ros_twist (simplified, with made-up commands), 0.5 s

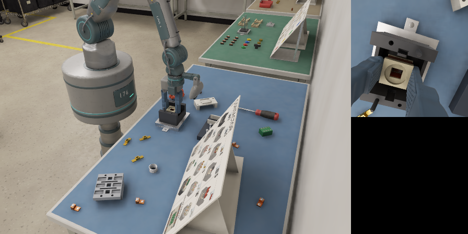R 475 -24 62, 1 0 -100, 99 14 1, 41. Base. Camera 1029 -874 732, -45 69 -57, 84 54 -2

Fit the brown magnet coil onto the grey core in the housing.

twist: {linear: {x: 0.000, y: 0.000, z: -0.022}, angular: {x: 0.00, y: 0.00, z: 0.00}}
gripper: {position: 0.001}
cmd_vel: {linear: {x: 0.000, y: 0.000}, angular: {z: 0.000}}
